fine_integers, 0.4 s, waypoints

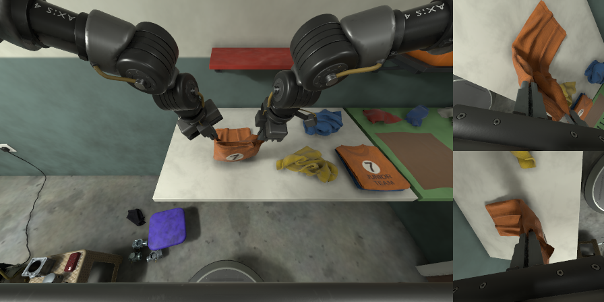R 500 -113 1038, 35 12 -93, -93 0 -36, 3. L 504 43 1037, 35 -29 -89, 37 -83 41, 3. Base. Head 0 49. Camera 116 0 1392, 67 0 -75, 0 -100 0
50029,-11320,103795,-19983,19454,-2397,343,50356,4302,103659,26699,6199,3926,304,0,0,0,-17,8507

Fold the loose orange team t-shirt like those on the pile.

50926,-11343,103257,-20039,19524,-2292,0,51288,4298,103139,26753,6216,3773,0,-242,0,1,-19,8502
